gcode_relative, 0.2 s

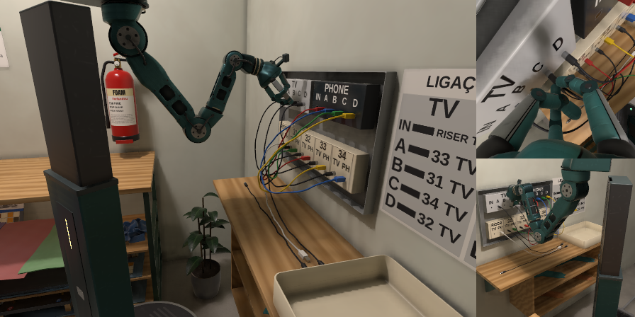R 489 -334 394, 33 -59 -74, -77 28 -57, 15, tips 0 29 105, 8 5 151, -7 4 150. Base. Camera -421 -826 493, 75 60 -30, 63 -78 1

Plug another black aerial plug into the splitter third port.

G91 G1 X0.2 Y0.2 Z0.4 A0.0 B0.0 C0.0 S0.0
M100 (thumb) 0.0 -0.1 -2.9
M100 (index) 7.4 4.6 2.6
M100 (middle) -7.8 4.6 2.9
